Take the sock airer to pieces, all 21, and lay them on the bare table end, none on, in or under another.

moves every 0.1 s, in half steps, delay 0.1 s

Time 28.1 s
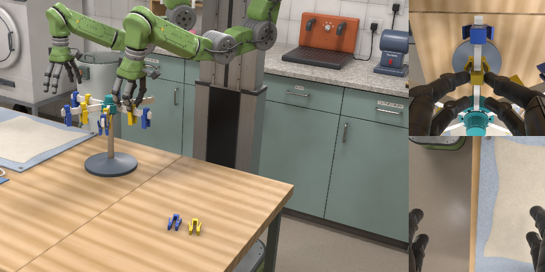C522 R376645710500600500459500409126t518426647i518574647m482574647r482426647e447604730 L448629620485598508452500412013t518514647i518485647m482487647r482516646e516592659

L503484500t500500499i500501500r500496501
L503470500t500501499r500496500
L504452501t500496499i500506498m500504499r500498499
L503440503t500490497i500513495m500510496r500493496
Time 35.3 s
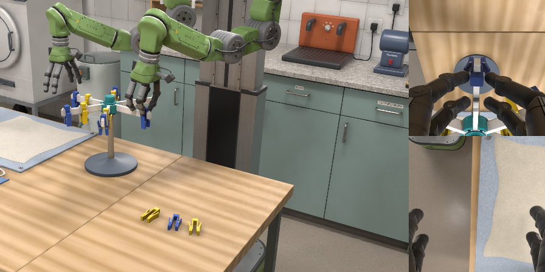C522 R376645710500600500459500409126t518426647i518574647m482574647r482426647e447604730 L459629613485598509451500413016t518516647i518484647m482486647r482516647e522591658

L502496501t500495500i500502500r500495500
L502486501t500496498i500507497m500505498r500495498
L503472503t500492496i500513494m500511495r500490495
L504452501t500490495i500518492m500514493r500487494
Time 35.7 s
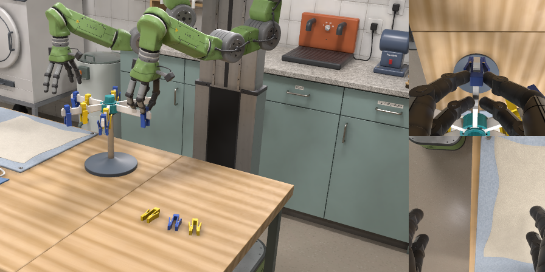C522 R376645710500600500459500409126t518426647i518574647m482574647r482426647e447604730 L459628613485598509451500413012t518514647i518486647m482492646r482510646e522590658

L504438501t500489495r500490495
L503434500t500488495i500518493m500511495r500490496e495442496
L502438501e498438499
L503460503m500510495e498458499
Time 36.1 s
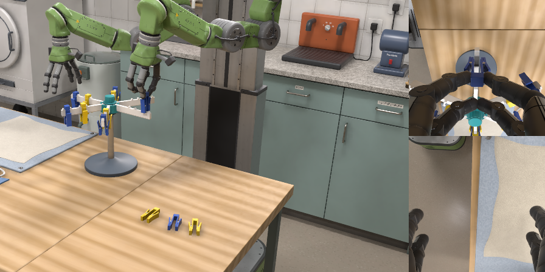C522 R376645710500600500459500409126t518426647i518574647m482574647r482426647e447604730 L459614613485598509451500413010t518513646i518487647m482496644r482507644e522578658

hold
hold
hold
L496498473503486505500t501489496i500516493m500509496r500491496
